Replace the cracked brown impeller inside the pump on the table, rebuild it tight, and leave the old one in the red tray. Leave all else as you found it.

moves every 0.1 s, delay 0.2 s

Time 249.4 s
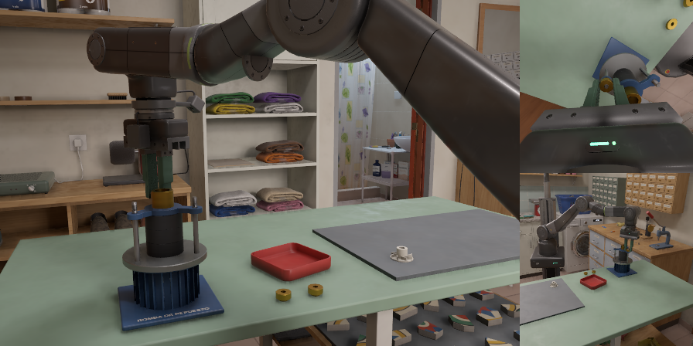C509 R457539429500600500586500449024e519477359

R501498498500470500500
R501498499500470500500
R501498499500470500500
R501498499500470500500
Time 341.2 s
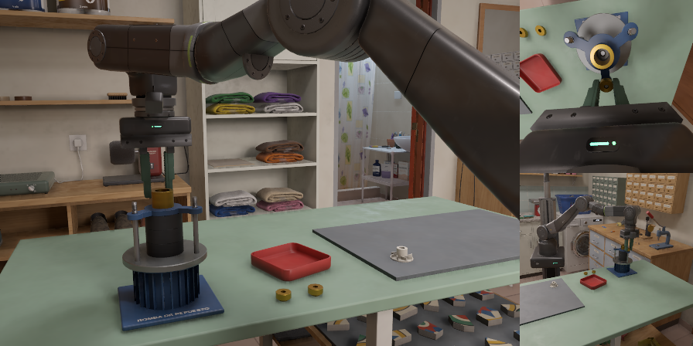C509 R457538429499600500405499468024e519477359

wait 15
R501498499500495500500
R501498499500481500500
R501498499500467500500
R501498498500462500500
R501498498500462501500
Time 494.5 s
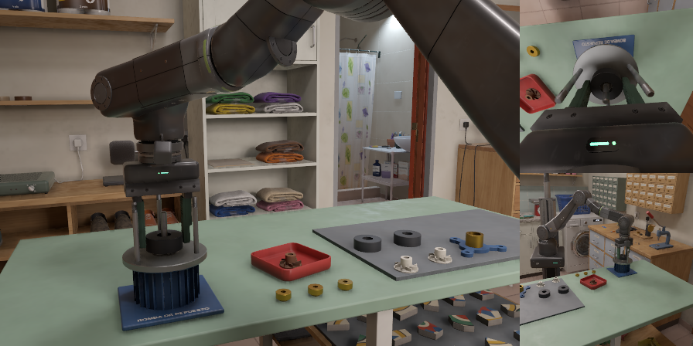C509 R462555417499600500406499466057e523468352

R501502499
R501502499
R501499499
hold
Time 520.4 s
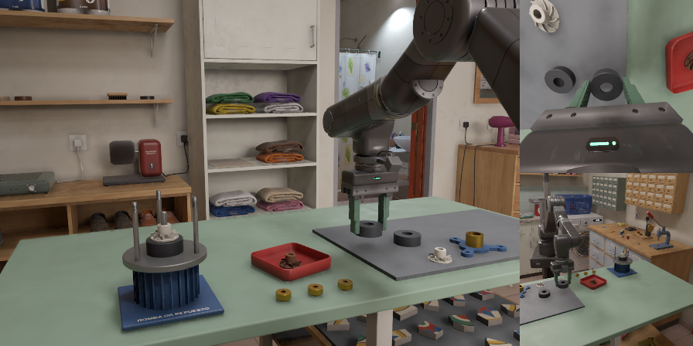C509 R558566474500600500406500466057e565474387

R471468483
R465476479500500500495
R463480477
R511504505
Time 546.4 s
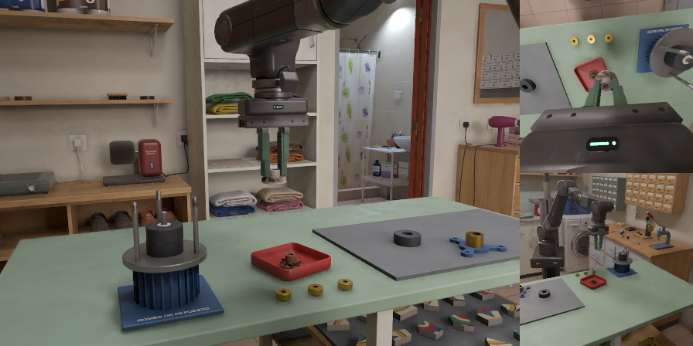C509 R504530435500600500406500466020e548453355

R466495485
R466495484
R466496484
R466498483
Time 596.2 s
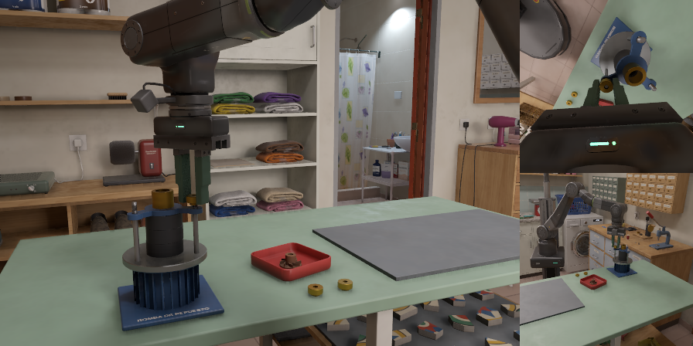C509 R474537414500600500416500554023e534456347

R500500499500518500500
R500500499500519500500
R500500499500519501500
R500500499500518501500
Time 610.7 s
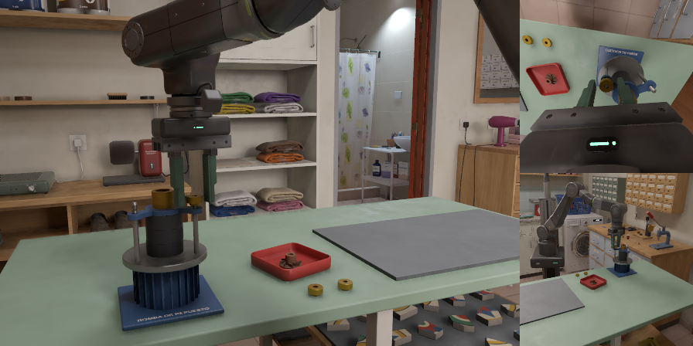C509 R475538415500600499422500437039e534456347

R501499499500470501500
R501499499500470500500
R501499499500470500500
R501499499500470500500
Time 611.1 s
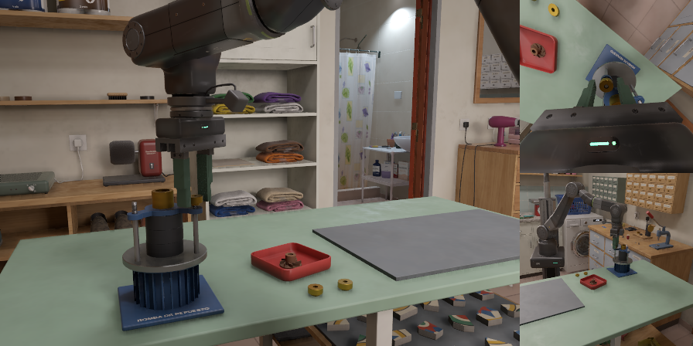C509 R475538415500600499454499411039e534456347

R501498499500478500500
R501499499501490500500
R501499499
R501499499500500500500
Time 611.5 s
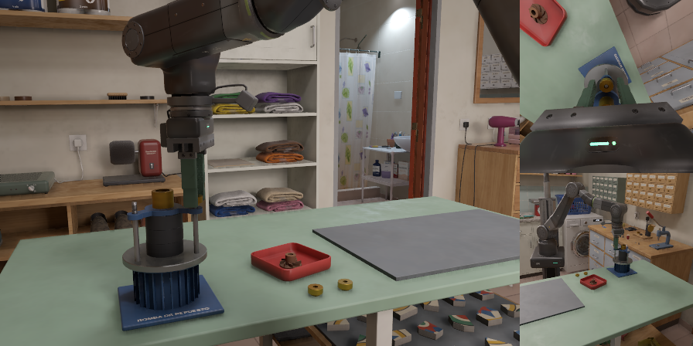C509 R475538414500600499494499400039e534456347

hold
R501499499
hold
hold
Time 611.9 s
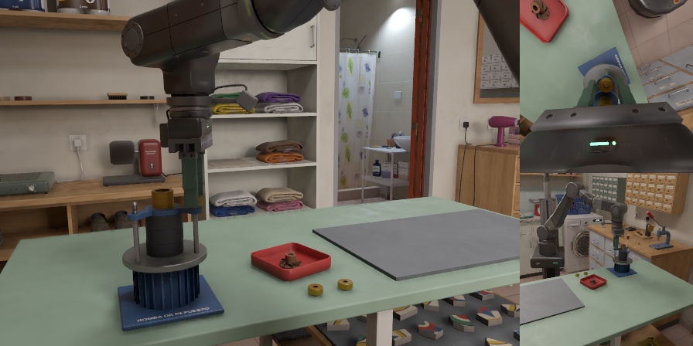C509 R475538414500600499496499400039e534456347

hold
R501499499500500500496
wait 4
R501499499500500500496
hold
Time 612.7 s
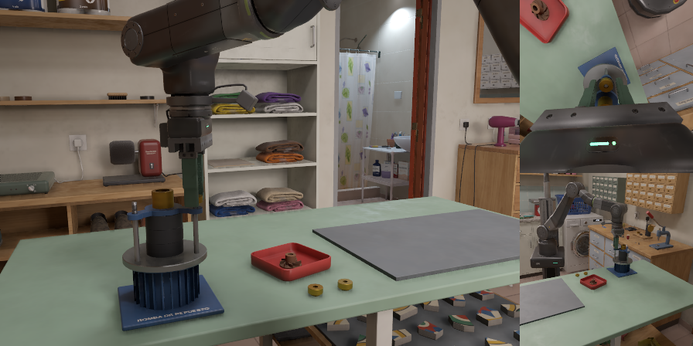C509 R474538414500600499496499400035e534456347

R501499499500500500496
hold
R501499499500500501496
hold
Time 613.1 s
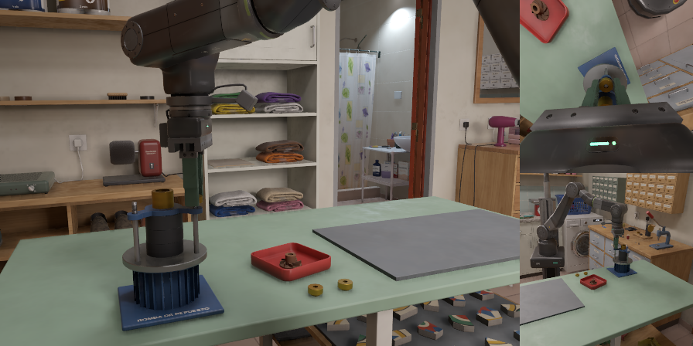C509 R474538414501600499496499400027e534456347

hold
R501499499500500500496
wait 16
R501499499500509500500
R501499499500525500500
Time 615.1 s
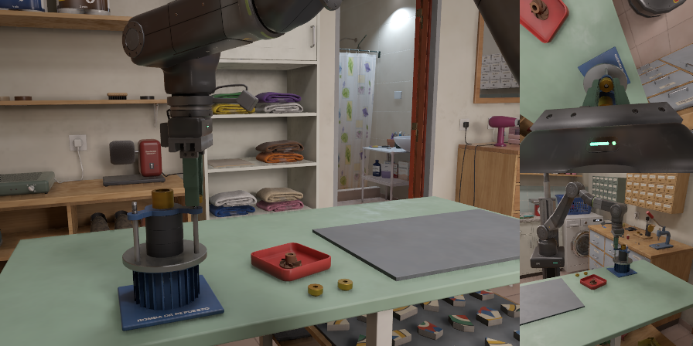C509 R474538415500600499496499400025e534456347

R501499499500535500500
R501499499500538500500
R501499499500538500500
R501499499500539500500
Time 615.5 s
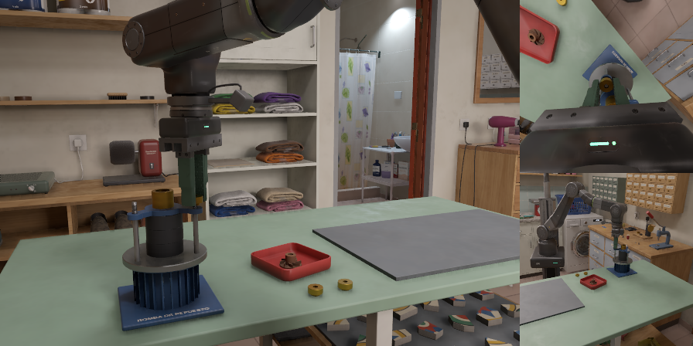C509 R474538415500600499451499413025e534456347

R501499498500539500500
R501499498500538500500
R501499499500538500500
R501499499500539500500
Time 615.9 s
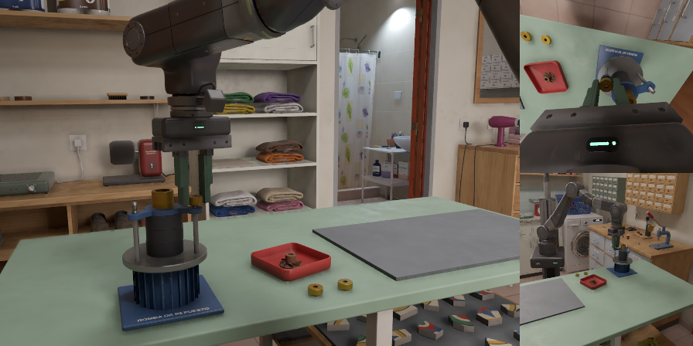C509 R475538415499600500414499449025e534456347

R501499499500539500500
R501499499500538500500
R501499499499538500500
R501499499499539500500
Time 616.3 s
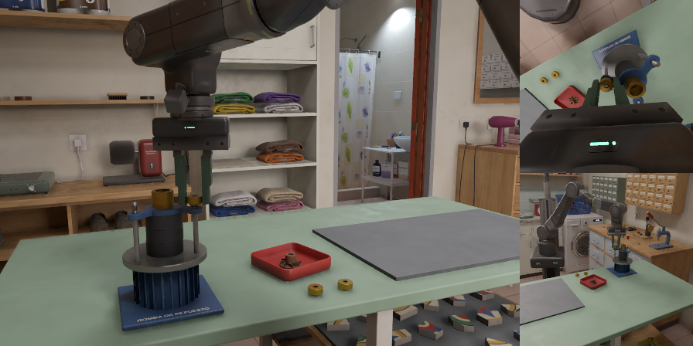C509 R475538415499600500400499507025e534456347

R501499499500539500500
R501499499500538500500
R501499499500538500500
R501499499500539500500
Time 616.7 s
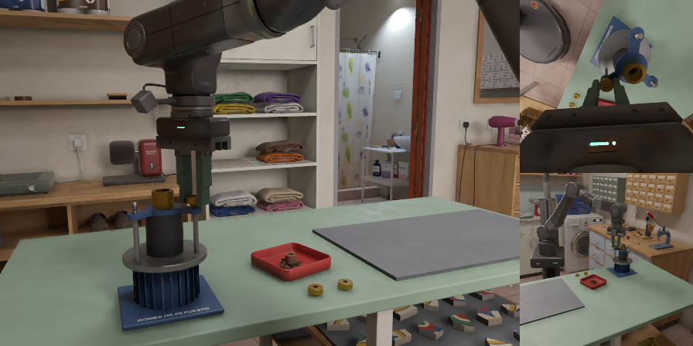C509 R475538415499600500426500567025e534456347

R501499498500539499500
R501499498500538499500
R501499499500538500500
R501499499500530500500
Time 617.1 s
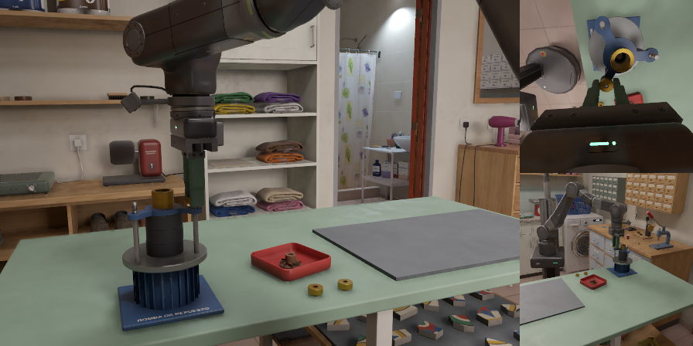C509 R475538415500600500470500595025e534456347

R501499499500514500500
hold
hold
R501499499500500500515
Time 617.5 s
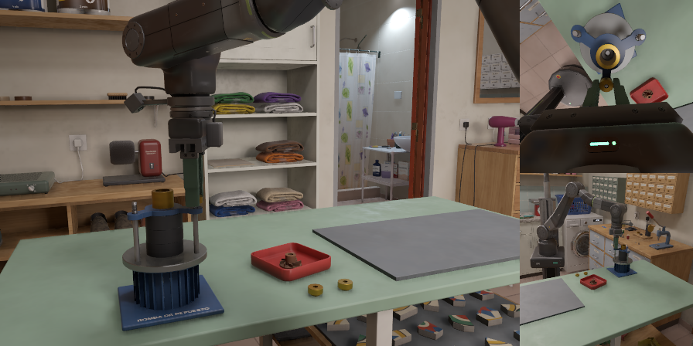C509 R475538415500600500504500600025e534456347

hold
hold
hold
hold
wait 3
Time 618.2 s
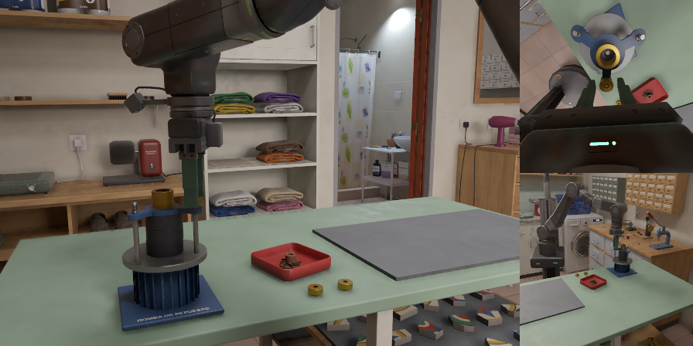C509 R475538415500600500504500600040e534456347

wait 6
R501499499500493500500
R501499499500481500500
R501499499500473500500
R501499499500470501500
R501499499500470501500
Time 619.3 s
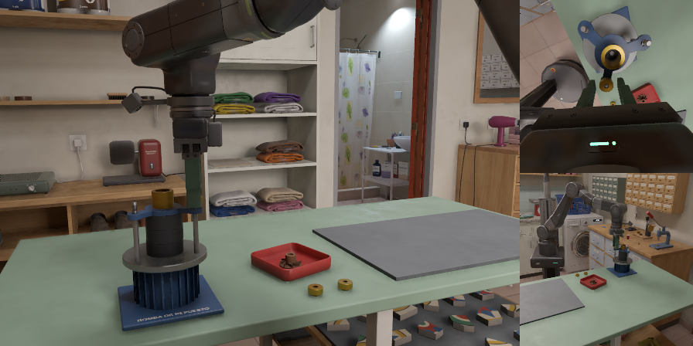C509 R475538415500600500479500598040e534456347

R501499499500470500500
R501499499500470500500
R501499499500470500500
R501499500501470500500
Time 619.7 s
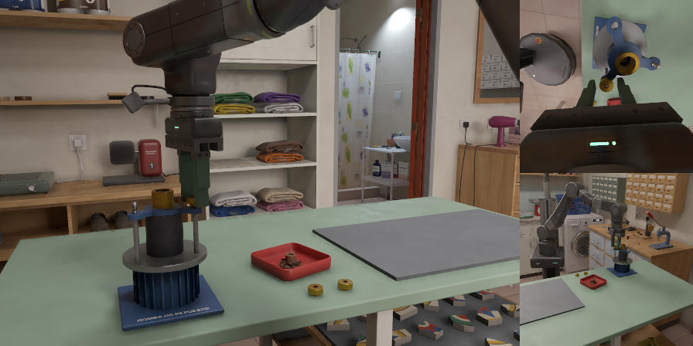C509 R475538415500600500437500577040e534456347

R501499499501470500500
R501499499500471500500
R501499499500471500500
R502499499500470500500
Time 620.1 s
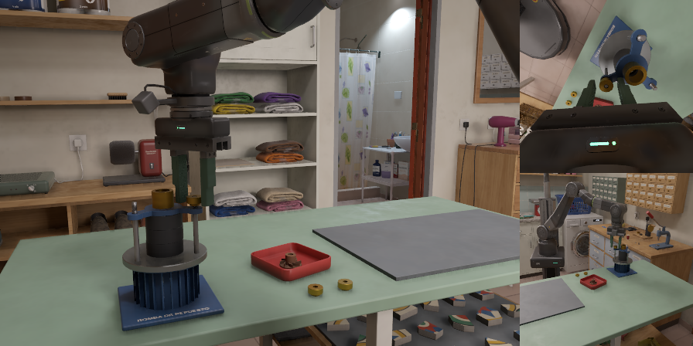C509 R475538415500600500409500541040e534456347

R502499499500470500500
R501499499500470500500
R501499499500470500500
R501499499500470500500
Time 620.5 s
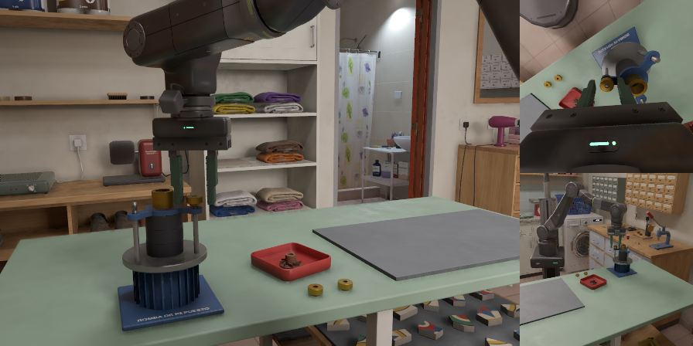C509 R475538415500600500400500495040e534456347

R501499499500470500500
R501499499500471500500
R501499499500471500500
R501499499500470500500
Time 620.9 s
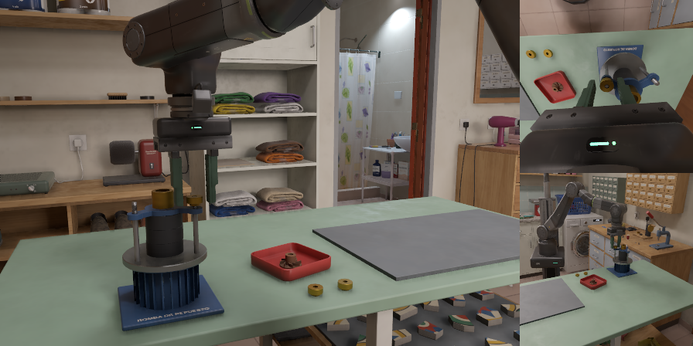C509 R475538415500600500413500451040e534456347

R501499499500470500500
R500499499500470501500
R500499499500470501500
R501499499500470500500
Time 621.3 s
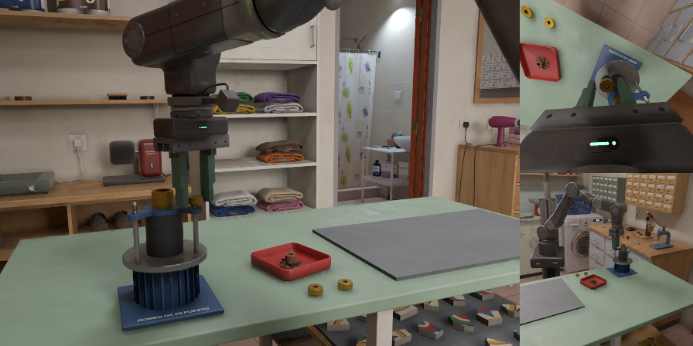C509 R475538415499600499444499417040e534456347

R501499499500470500500
R501499499500470500500
R502499499501478500500
R501499499501490500500
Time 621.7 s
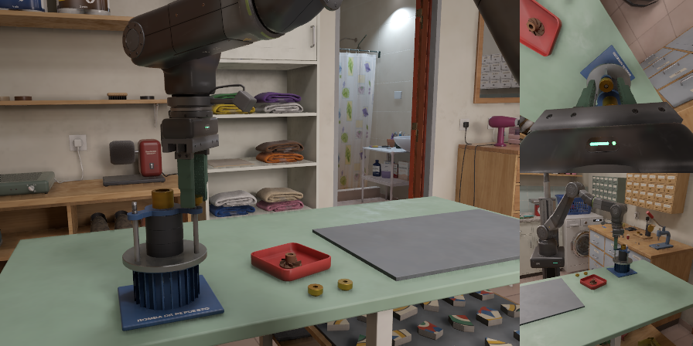C509 R474538414500600499482499402040e534456347

hold
R501499499
hold
hold
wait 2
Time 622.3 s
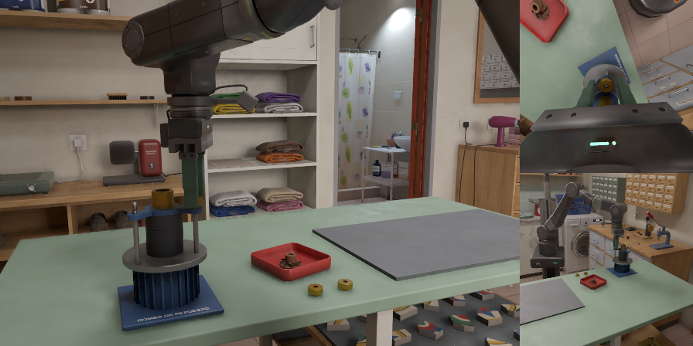C509 R475538414500600500496500400040e534456347

R501499499500500500496
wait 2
R501499499500500500496
hold
R501499499500500500496
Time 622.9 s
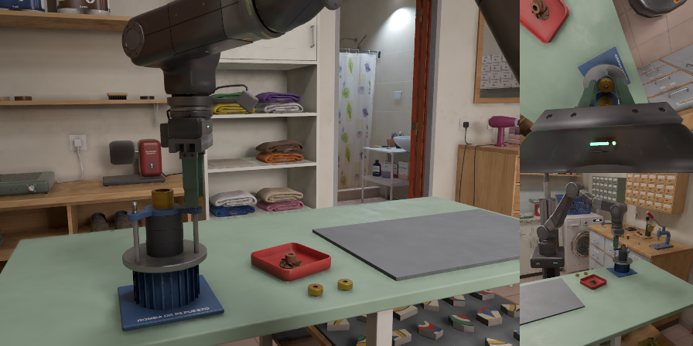C509 R475538414500600500496500400032e534456347

hold
R501499499500500500496
hold
R501499499500500500496
